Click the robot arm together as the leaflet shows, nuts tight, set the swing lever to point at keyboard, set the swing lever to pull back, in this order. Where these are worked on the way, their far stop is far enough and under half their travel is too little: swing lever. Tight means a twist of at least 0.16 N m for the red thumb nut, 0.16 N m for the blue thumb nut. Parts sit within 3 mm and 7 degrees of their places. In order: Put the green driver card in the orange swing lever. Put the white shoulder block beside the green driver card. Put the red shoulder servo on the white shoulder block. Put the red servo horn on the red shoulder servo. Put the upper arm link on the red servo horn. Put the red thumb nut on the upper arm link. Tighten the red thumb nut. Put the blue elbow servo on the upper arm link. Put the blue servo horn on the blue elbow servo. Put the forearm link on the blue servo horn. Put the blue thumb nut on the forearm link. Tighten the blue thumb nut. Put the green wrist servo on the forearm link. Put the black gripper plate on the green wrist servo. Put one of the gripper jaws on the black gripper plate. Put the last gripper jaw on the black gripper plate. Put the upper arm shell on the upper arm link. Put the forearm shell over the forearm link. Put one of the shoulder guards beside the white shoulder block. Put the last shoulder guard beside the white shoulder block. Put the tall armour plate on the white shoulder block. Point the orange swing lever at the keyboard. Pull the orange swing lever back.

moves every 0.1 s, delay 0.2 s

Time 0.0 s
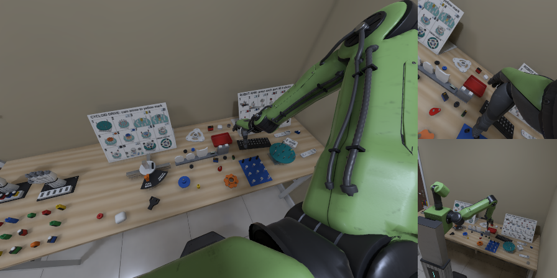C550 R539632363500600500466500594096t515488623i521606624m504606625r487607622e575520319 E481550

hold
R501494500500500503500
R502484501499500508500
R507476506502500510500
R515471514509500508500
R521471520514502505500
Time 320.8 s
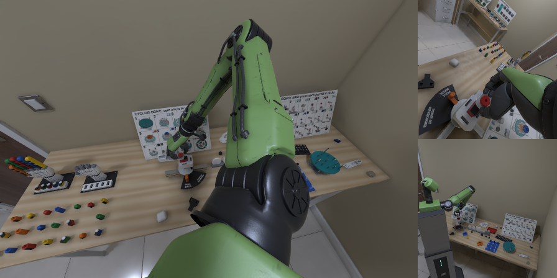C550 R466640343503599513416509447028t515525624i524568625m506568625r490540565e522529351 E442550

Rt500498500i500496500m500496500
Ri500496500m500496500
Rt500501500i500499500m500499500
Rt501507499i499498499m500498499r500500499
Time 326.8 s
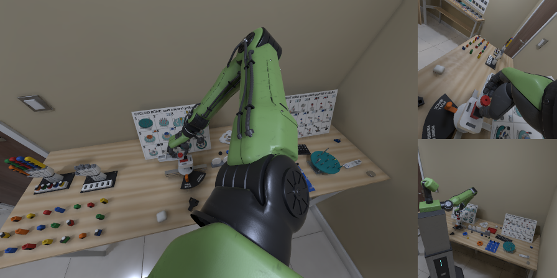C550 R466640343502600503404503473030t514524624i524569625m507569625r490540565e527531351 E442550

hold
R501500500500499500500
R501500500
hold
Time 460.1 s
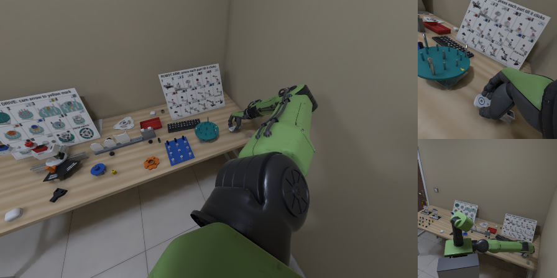C550 R537654407477596484445501584025t514522625i525561626m507563626r490542556e565563339 E442550

R474480498503482499500t503515497i498492497m499493497r500501500
R473482497504481498500
R474484496505481498500
R475484495504481498500
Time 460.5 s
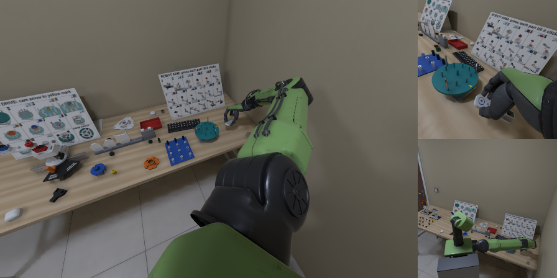C550 R528644406479595479426499568025t515522625i524561626m506563625r490543556e560558343 E442550

R475485494504481498500
R475485494504481499500
R475485492504481499500
R476485492504481499500
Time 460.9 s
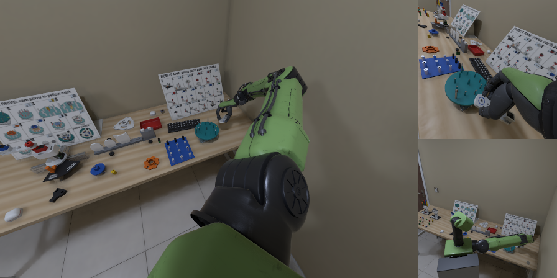C550 R518637404487597480411497545025t515522625i524562626m506563625r490543556e554552346 E442550

R477486491504481499500
R477487491504481499500
R477487489503481499500t500515497m500494498
R477487489503482499500
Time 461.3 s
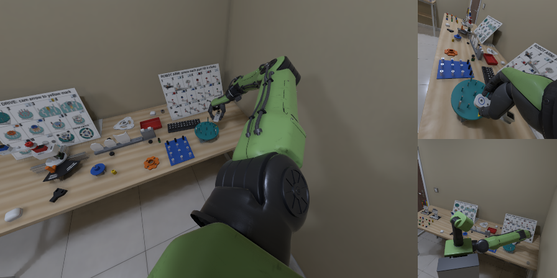C550 R508632401494598483402497518025t515522625i524562626m506563625r490543556e548547349 E442550

R478488488503481500500
R478488487503481500500
R479488487503481500500
R480488486502481500500
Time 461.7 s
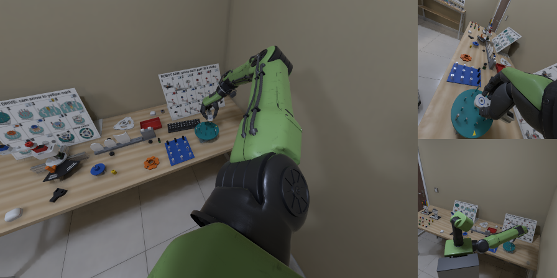C550 R499626397499599487400498491025t514522625i524561626m506563626r490543556e541542350 E442550

R480489485502481500500
R481490485502481500500
R481490484502481500500
R482490484501481500500
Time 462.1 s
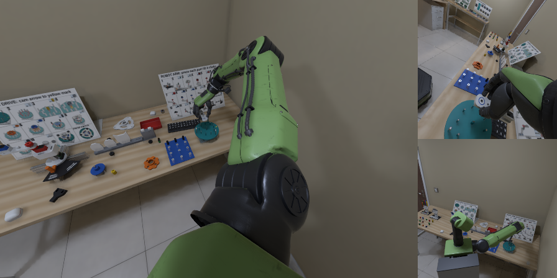C550 R490622391502600491407499464025t514522625i524561626m506563626r490543556e533537351 E442550

R482490483501481501500
R483490482500480501500
R483490482500480501500
R484491482500481501500
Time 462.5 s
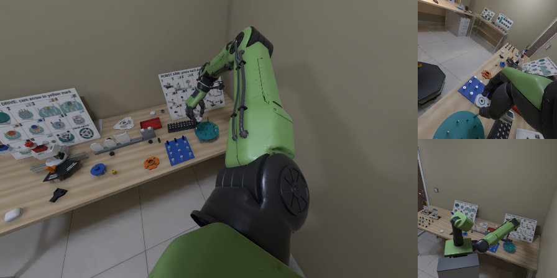C550 R483618385503600494420499439025t514522625i524561626m506563626r490543556e524532351 E442550

R484492481499481501500
R485492480499481501500
R486491480498481501500
R487491480498481501500
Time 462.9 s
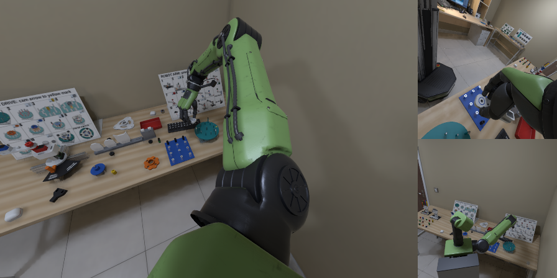C550 R476614377504600495441498419025t514522625i524561626m506563626r490543556e515528350 E442550

R487492480498481501500
R488493479497481501500
R491494483497485501500
R496497491
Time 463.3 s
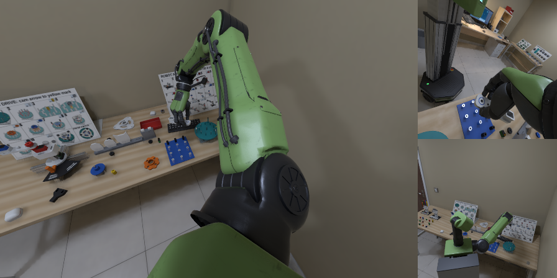C550 R470611369504600493465495406025t514522625i524561626m506563626r490543556e506524348 E442550

Rt503515497m500493497
R501500500500500500500
hold
R499497500
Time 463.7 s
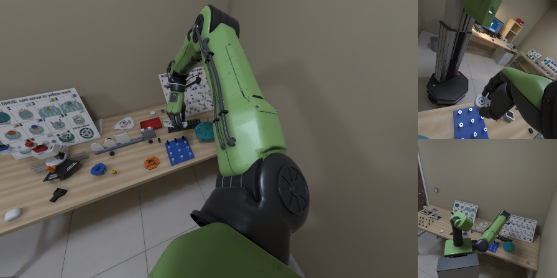C550 R469610365504600492475493404025t515522625i524561626m506563625r490543556e504524348 E442550

R499490500e500491500
R500483500e500483500
R501479500e500478500
R501482499e500481500
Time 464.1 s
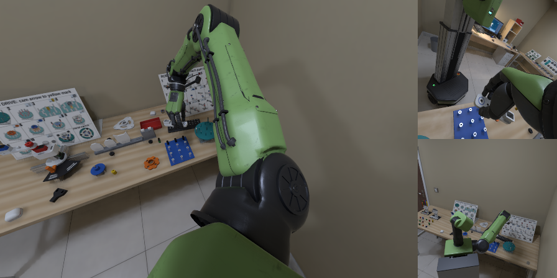C550 R469609365505600492475493403025t515522625i524561626m507563625r490543556e504522348 E442550

R500489499e500488500
hold
Rt500515497
hold
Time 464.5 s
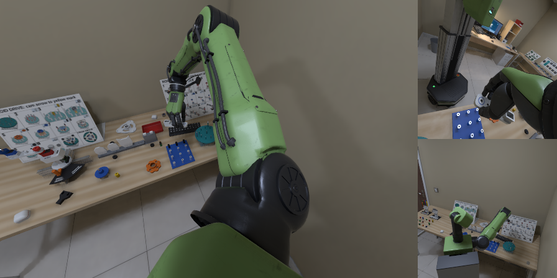C550 R469610365505600492475493403025t515522625i524561626m507563625r490543556e504524348 E442550

hold
hold
R500499500 B503500503
B510500509
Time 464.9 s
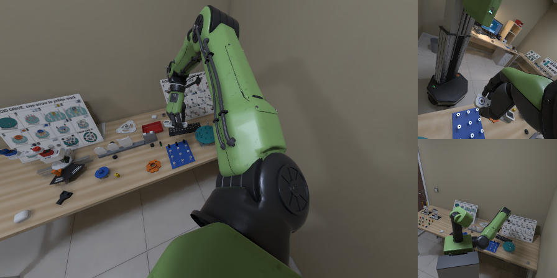C550 R469610365505600492475493403025t514522625i524561626m507563625r490543556e504524348 E442550

B520500519
B530501529
R495501501 B539501539
B547502546
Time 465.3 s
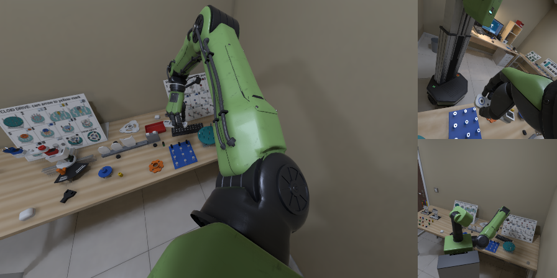C550 R468610366504600492475493403025t514522625i524561626m507563625r490543556e500524349 E442550

B555503553
R498500499500499500500 B561503559
B566504562
B570504566
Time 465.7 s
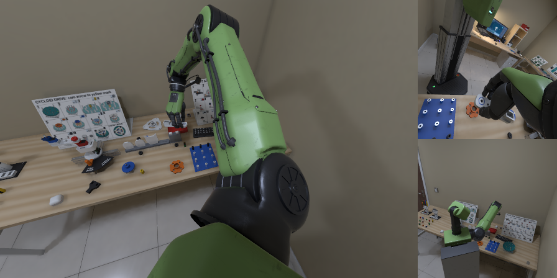C550 R468610365504600492475493403025t514522625i524561626m507563625r490543556e498524349 E442550

B571504568
B571504568
B570505569
Rt502515497 B567504565
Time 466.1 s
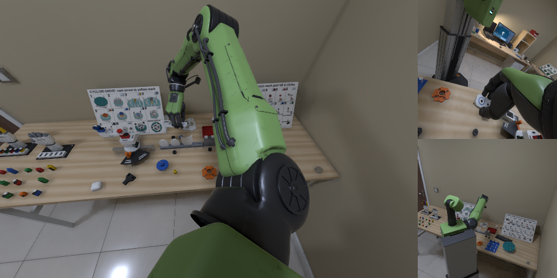C550 R469610365504600492476493403025t514522625i524561626m507563625r490543556e497524349 E442550

B563504560
B558503555
B551503549
B543502540
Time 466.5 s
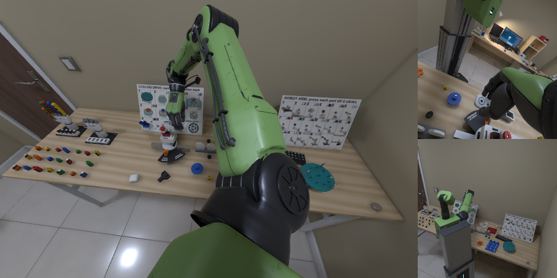C550 R469610365505600492476493403025t515522625i524561626m507563625r490543556e500524348 E442550

B534502532
B524501522
R503499499 B514501513
R504499500500501501500 B505501507
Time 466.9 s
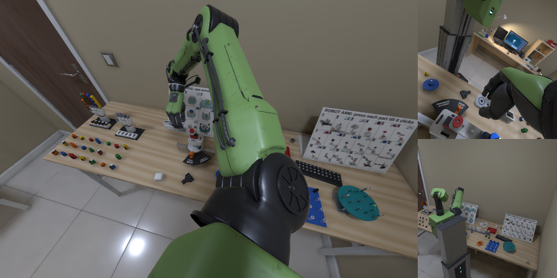C550 R469610365505600492476493403025t515522625i524561626m507563625r490543556e503524348 E442550

B500501517
R501498499 B499501535
B500501549
R495500499 B500501549
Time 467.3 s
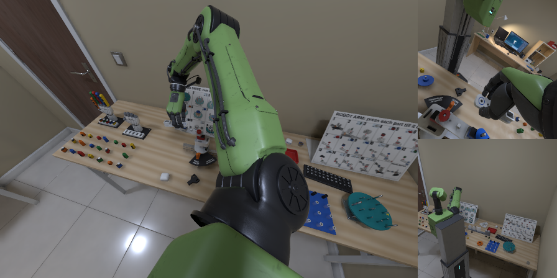C550 R469610365504600492475493403025t515522625i524561626m507563625r490543556e502524348 E442550

R497501500500499499500 B500501536
B500501517
R504499500
R503499500500501501500
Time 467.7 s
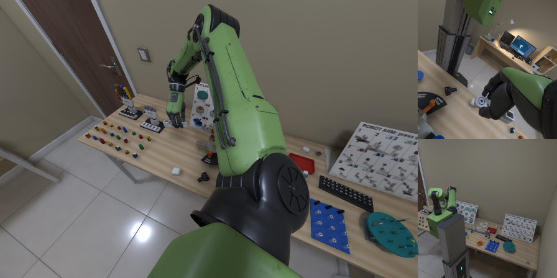C550 R469610365505600492476493403025t515522625i524561626m507563625r490543556e505524348 E442550

hold
hold
hold
R500500500
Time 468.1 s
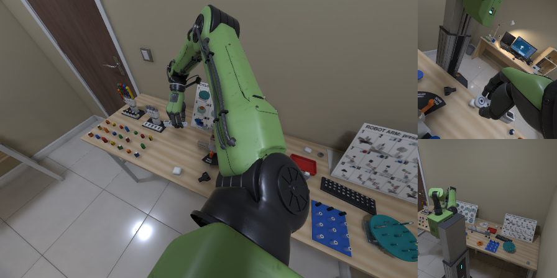C550 R469610365504600492475493403025t515522625i524561626m507563625r490543556e504524348 E442550

hold
hold
hold
B500500500
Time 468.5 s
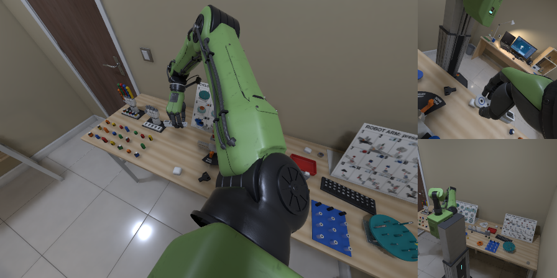C550 R469610365504600492475493403025t515522625i524561626m507563625r490543556e504524348 E442550

R500497500
R500493500e500493500
R500490500e500489500
R500492499e500491500
hold
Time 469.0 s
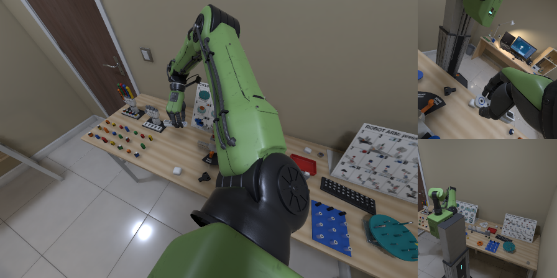C550 R469610366504600492475493403025t515522625i524561626m507563625r490543556e504523348 E442550

hold
hold
R507500512501504502500
R516501524502509503500
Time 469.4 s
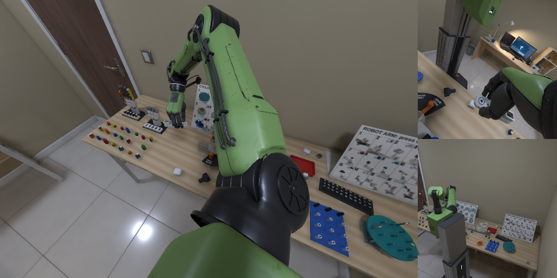C550 R469610365504600492475493403025t515522625i524561626m507563625r490543556e504524348 E442550

R525502532502513504500
R529503535503514504500
R528503531503513504500
R524505524503510503500
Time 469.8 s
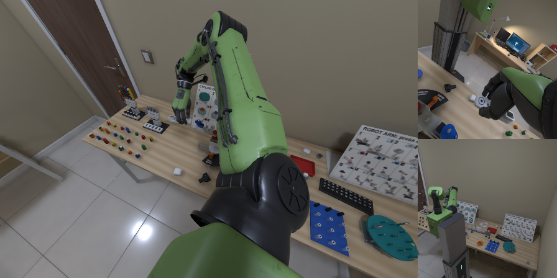C550 R476611376498600494462494408025t515522625i524561626m507563625r490543556e514529351 E442550

R515508514503507503500
R507512507504504502500
R502509502
hold
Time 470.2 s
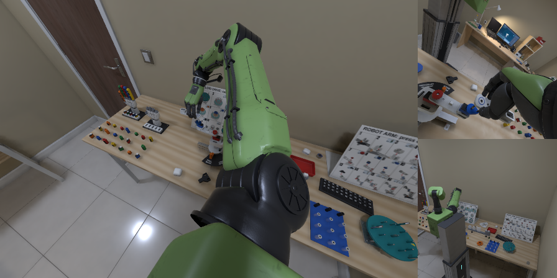C550 R484613384493600498450495413025t515522625i524561626m507563625r490543556e521533352 E442550

hold
hold
R500501499501499501500
R500503498501498501500
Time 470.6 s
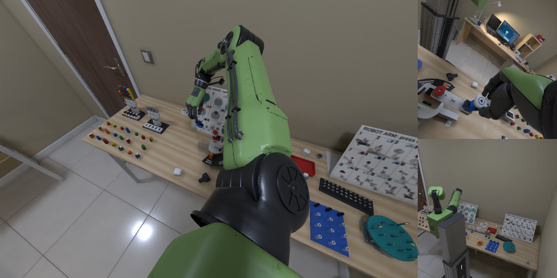C550 R485615385493600500450496413025t515522625i524561626m507563625r490543556e522533352 E442550

hold
hold
R500500500
hold
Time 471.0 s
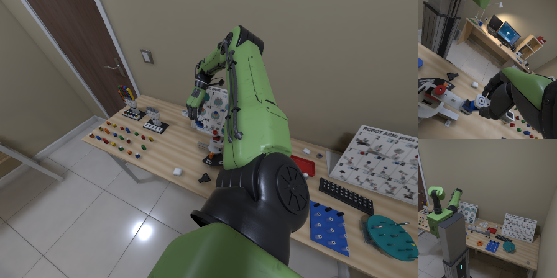C550 R485616385492600500452496413025t515522625i524561626m507563625r490543556e522533352 E442550

hold
R500503500
R500507499e499507500
R500508499e499509500
Re499507500
R499500500500500500500
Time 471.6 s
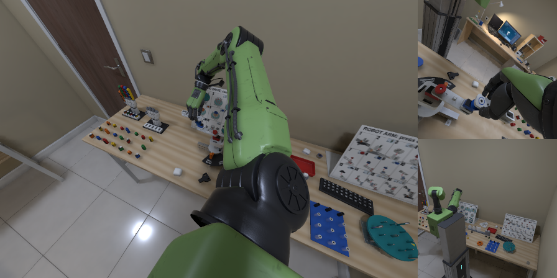C550 R485617385492600500452496413025t515522625i524561626m507563625r490543556e521534352 E442550

hold
hold
R500500500
hold
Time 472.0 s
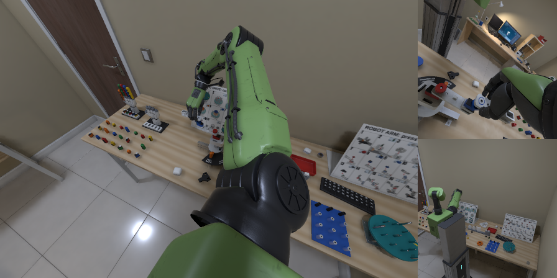C550 R485617385492600500452496413025t515522625i524561626m507563625r490543556e521533352 E442550

R500504500e500505500
R500508500e500510500
R500509500e500511500
hold
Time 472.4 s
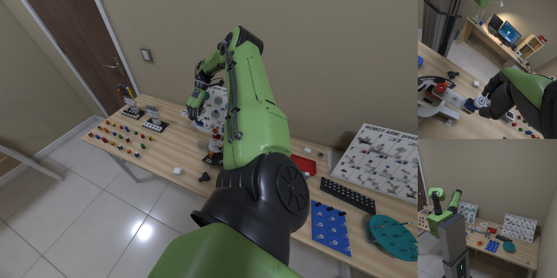C550 R485616385492600500452496413025t515522625i524561626m507563625r490543556e521533352 E442550

hold
Rt502512498i499493498m499497499
Rt501510498i499494498m499498499r500499501
Rr500499502
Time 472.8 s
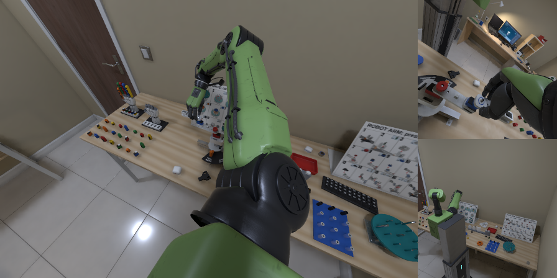C550 R485616385492600500452496413024t515522625i524561626m506561624r490543556e521533352 E442550

R500502500
R500505500m500499500r500499502e499504500
R500508500e499508500
R500508500e499509500
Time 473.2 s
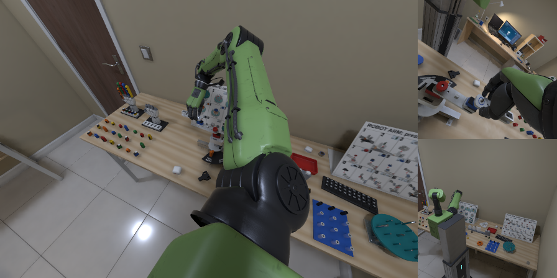C550 R485616385492600500452496413024t514522625i524561625m506561624r490542558e521533352 E442550

Rt502512498r500500501
hold
hold
R500505500
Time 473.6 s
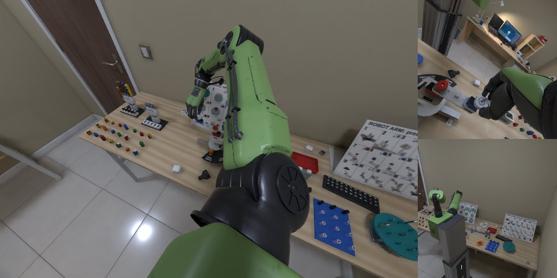C550 R484615385491600500452496412024t515521625i524561625m506560623r490541559e521533352 E442550

R501502500e500498500
R501499500e500495500
R500499500
hold
hold
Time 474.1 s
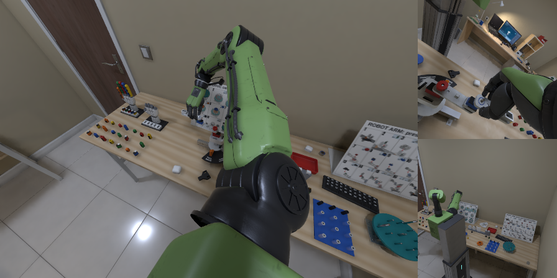C550 R485616385492600500452496413024t515522625i524561625m506561624r490542559e521533352 E442550

Rt500508499i500496499m500500501
Rt500502500i500499500m500499500
Rt500499500i500501500m500501500
Rt500498500i500502500m500503500
Rt500497499i500503499m500504500
Rt500496500i500505500m500507501
Rt500496500i500511500m500510501r500499503
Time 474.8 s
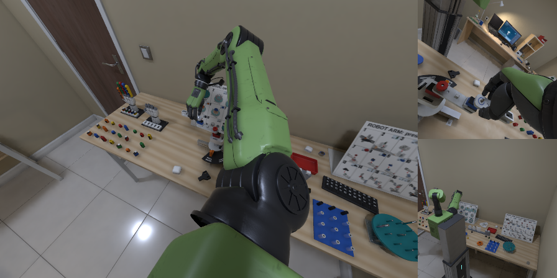C550 R485616385492600500452496413029t514519625i524563625m506563624r490542559e521533352 E442550

Rt501500500r500499505
Rt501503500r500499505
Rm500502500
R500498500i499500500r500500502
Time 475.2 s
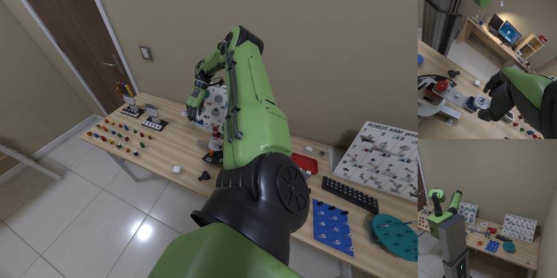C550 R485616385492600500452496413041t515518625i524574625m506573625r490540564e521533352 E442550

R500489500498500498500
R500477502496501496500
R504465508495504494500
R510458514495509493500
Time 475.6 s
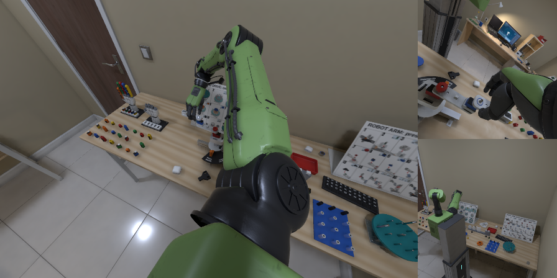C550 R485612385494600497451495413039t515520625i523574625m506574625r490540566e520532352 E442550

R518459519497514494500
R523463522498517495500
R526467520498518496500
R523472516498516496500
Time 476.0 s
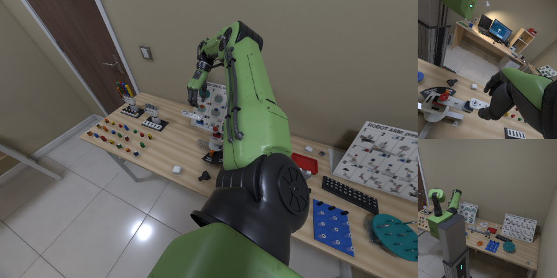C550 R492595392502600492436495423039t515520625i523574625m506574625r490540566e522531351 E442550

R514483509499510498500
hold
hold
hold
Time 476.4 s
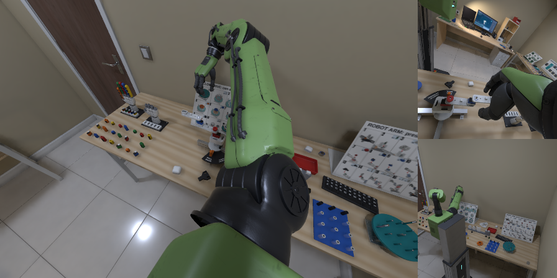C550 R498587397503600491425496434039t515520625i523574625m506574625r490540566e524532351 E442550

hold
B500500502
B500500513
B500500530
R497500499 B500500546
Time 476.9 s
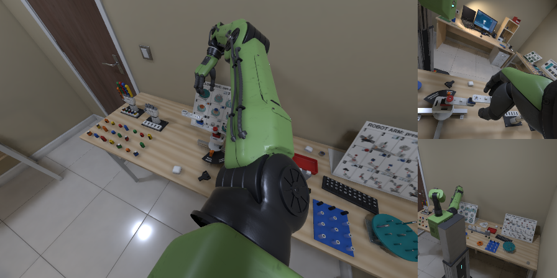C550 R498587397503600491425496434039t515520625i523574625m506574625r490540566e523532351 E442550

B500500550
B500500543
B500500525
R503499500 B497500508
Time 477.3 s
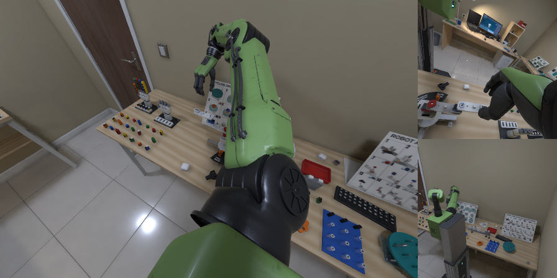C550 R498587396503599490425496434039t515520625i523574625m506574625r490540566e523531351 E442550

R504500500 B490500499
R503500500500500500500 B480500498
B470500500
B461500501
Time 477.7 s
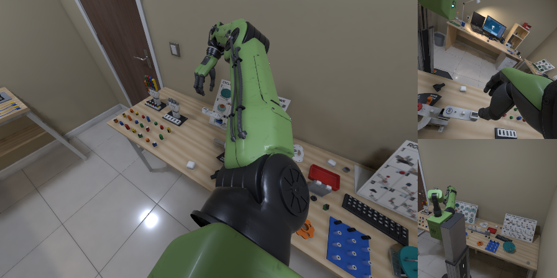C550 R498588396504599490425496434039t515520625i523574625m506574625r490540566e526532350 E442550

B452500501
R502499499 B444500501
B438500501
B434500501
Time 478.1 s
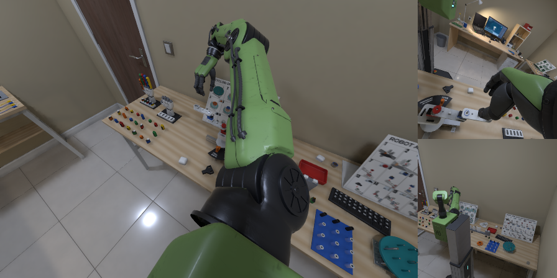C550 R498587397504599490425497434039t515520625i523574625m506574625r490540566e527532349 E442550

B431500500
B429500500
B428500500
B429500500
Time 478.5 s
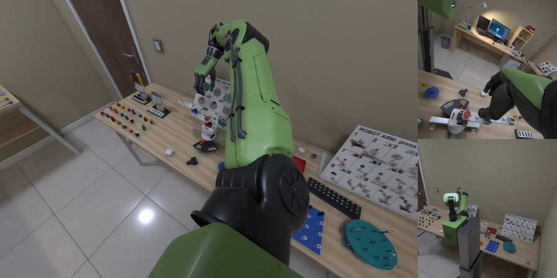C550 R498587397504599491425496434039t515520625i523574625m506574625r490540566e527532349 E442550

B432500500
B437500500
B443500500
B449500500
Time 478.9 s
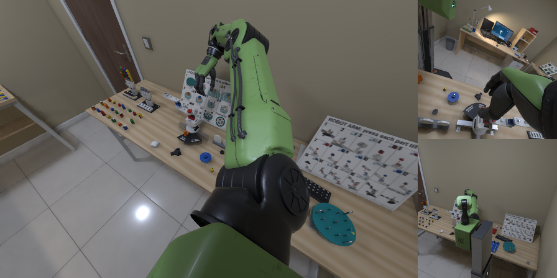C550 R498587397503599491425496434039t515520625i523574625m506574625r490540566e526532350 E442550

B457500500
B466500500
B476500500
B486500500
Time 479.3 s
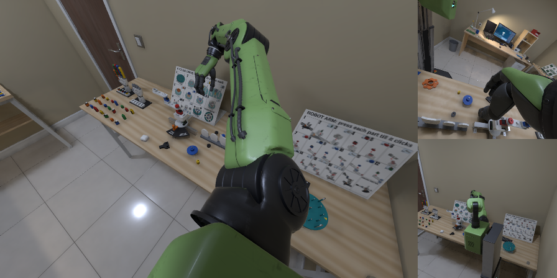C550 R498587397503600491425496434039t515520625i523574625m506574625r490540566e525532351 E442550

B495500499
B500500496
B501500493
hold
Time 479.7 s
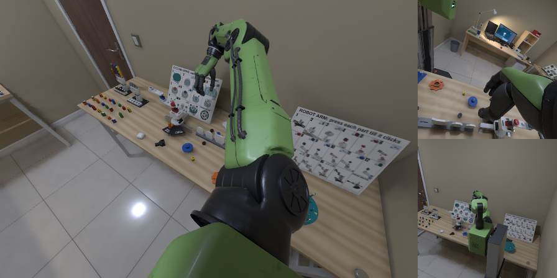C550 R498587397503599491425496434039t515520625i523574625m506574625r490540566e524532352 E442550

hold
hold
hold
hold
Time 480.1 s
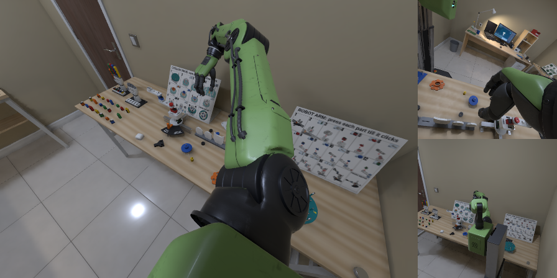C550 R498587397504599491425496434039t515520625i523574625m506574625r490540566e524532351 E442550

R500501500
R500505500e500505500
R500510499e500511500
R500516500e500517500
